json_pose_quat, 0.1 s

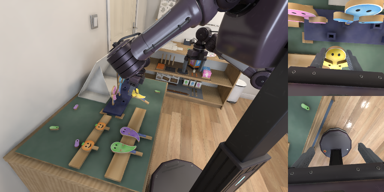R 374 -36 1039, 0 0 -100, 0 -100 0, 110. L 387 338 915, 12 19 -97, 83 -56 -1, 51. Base. Camera -296 553 1383, 75 -33 -57, -33 -94 11
{"right": {"position": [0.374, -0.036, 1.039], "rotation": [0.001, 1.000, 0.000, -0.001], "gripper": 0.110}, "left": {"position": [0.387, 0.338, 0.915], "rotation": [0.055, -0.877, -0.467, -0.098], "gripper": 0.051}, "base": [0.000, 0.000, 0.000]}

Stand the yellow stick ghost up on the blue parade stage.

{"right": {"position": [0.375, -0.036, 1.039], "rotation": [0.000, 1.000, 0.000, -0.001]}, "left": {"position": [0.407, 0.333, 0.931], "rotation": [0.091, -0.865, -0.464, -0.166], "gripper": 0.041}}
